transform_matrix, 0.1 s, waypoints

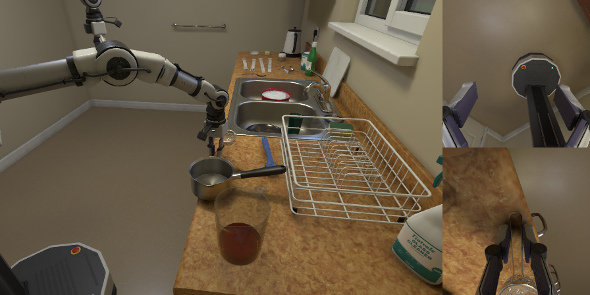R 716 -374 17, 0 1 -100, -45 89 1, 17. L 563 248 280, 0 0 -100, 0 -100 0, 96. Camera 242 -1002 537, 53 66 -53, 78 -62 1
right matrix: -0.894 -0.449 -0.004 0.716 -0.449 0.893 0.006 -0.374 0.001 0.007 -1.000 0.017; gripper: 0.017
left matrix: 1.000 0.000 -0.002 0.563 0.000 -1.000 0.000 0.248 -0.002 0.000 -1.000 0.280; gripper: 0.096

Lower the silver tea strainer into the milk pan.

right matrix: -0.888 -0.460 -0.003 0.716 -0.460 0.888 0.004 -0.373 0.001 0.006 -1.000 0.018; gripper: 0.000
left matrix: 1.000 0.000 -0.001 0.564 0.000 -1.000 0.000 0.247 -0.001 0.000 -1.000 0.280
